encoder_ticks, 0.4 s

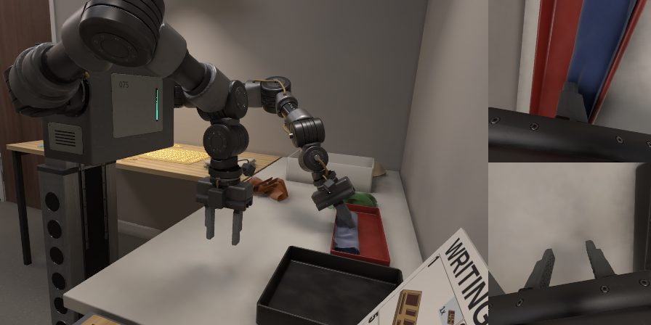R joints 110 21 -124 110 -59 9 86, 494 -177 853, 0 0 -100, 100 0 0, 50. L joints 94 12 -121 72 -45 -19 64, 739 143 812, 59 0 -81, -81 -6 -59, 0. Torso joints 655. Base. Camera 765 -765 1161, -36 91 -22, 93 38 5
3303,2288,642,3297,1373,2155,3022,50,3120,2182,668,2863,1537,1835,2780,0,655,0,0,2048

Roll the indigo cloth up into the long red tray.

3303,2288,642,3297,1373,2155,3023,50,3122,2187,671,2883,1530,1824,2791,0,655,0,0,2048
